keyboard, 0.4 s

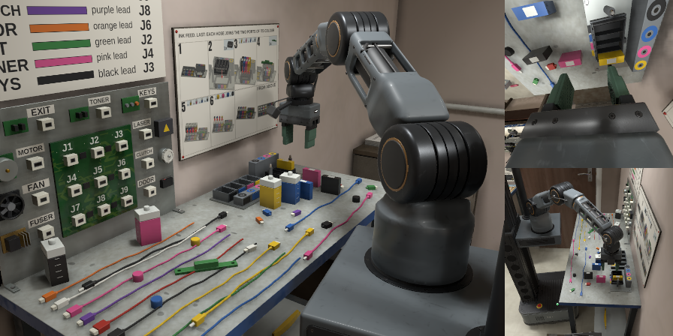R 123 332 1228, 0 100 0, -81 0 59, 56. Base. Camera 1301, 0 32 95, 100 0 0

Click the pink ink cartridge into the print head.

> d25 f14 s28
